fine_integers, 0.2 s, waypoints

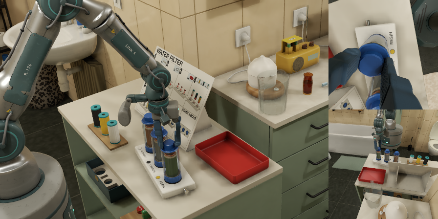R 488 134 962, -1 1 -100, -98 19 1, 37. Base. Camera 394 -1164 1838, 7 86 -50, 99 -14 -10
48810,13411,96169,-20040,24179,146,3668,0,0,0

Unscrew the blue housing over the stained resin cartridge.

49065,12494,96490,-25751,17997,10,2719,4,11,2
